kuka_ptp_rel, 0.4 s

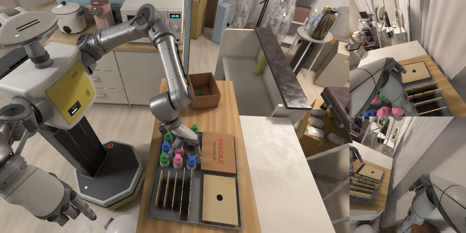R joints 83 107 -47 110 -85 86 -140, 474 -408 430, 0 0 -100, 98 -20 0, 71, tips 9 -10 133, 17 108 136, 6 47 81, -11 43 72. L joints 118 27 -110 76 -81 45 -78, 673 -133 239, -3 -45 -89, -94 -29 18, 74, tips 9 10 133, 17 -112 134, 6 -47 81, -11 -43 72. Torso joints 735. Base. Camera 737 -447 900, -19 59 -78, 95 30 0

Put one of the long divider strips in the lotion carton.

R: GRIP(71.9)
L: PTP_REL {A1 1.11, A2 -4.01, A3 -0.15, A4 -4.39, A5 -9.32, A6 13.05, A7 -9.83}
L: GRIP(73.9)
